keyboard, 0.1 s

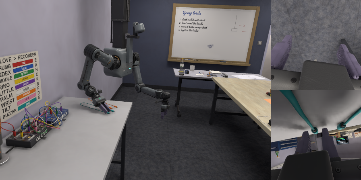R -184 613 1461, 69 58 -44, 53 0 84, 26. L 322 821 1898, 0 100 0, -42 0 -91, 94. Base. Camera 1436, 1 29 96, 100 -5 0

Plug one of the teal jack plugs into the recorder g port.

R> f1
